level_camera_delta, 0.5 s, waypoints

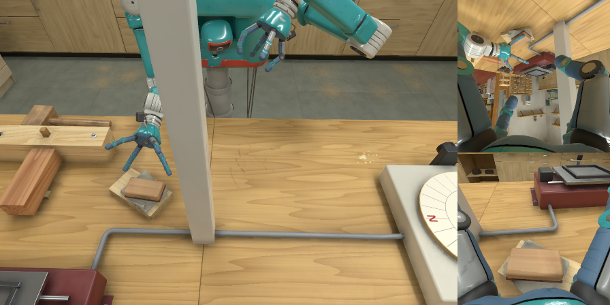R -258 650 515, -12 21 -97, -68 69 23, 126, tips 0 -98 106, 97 0 107, 0 98 107, -98 0 106. L 66 419 685, -52 73 -45, 85 47 -21, 72, tips 0 43 123, 96 0 108, 0 -42 123, -92 0 112. Camera 1642, 0 76 65, 100 0 0

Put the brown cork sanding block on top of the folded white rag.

R502415515500500500500t500500500i501500499m500501499r500500500 L500500500499501500501t500500500i500500500m500500500r497500497
